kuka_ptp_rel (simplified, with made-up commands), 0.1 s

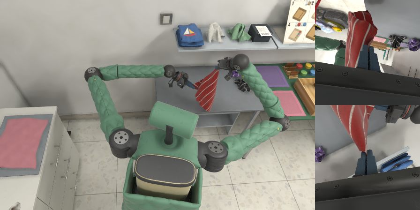R joints 74 54 -28 128 -91 99 -122, 617 -249 1133, 53 40 -75, -25 92 31, 2. L joints 91 37 -87 119 111 -35 -18, 627 -127 926, -6 -86 -51, 100 -4 -6, 2. Torso joints 454. Base. Camera -488 7 2120, 61 6 -79, 14 -99 3

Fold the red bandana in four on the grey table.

R: PTP_REL {A1 0.77, A2 0.11, A3 -0.86, A4 -0.06, A5 0.26, A6 0.97, A7 2.79}
R: GRIP(0.2)
L: PTP_REL {A1 1.60, A2 0.36, A3 -0.85, A4 0.72, A5 -0.87, A6 -0.88, A7 2.20}
L: GRIP(3.7)
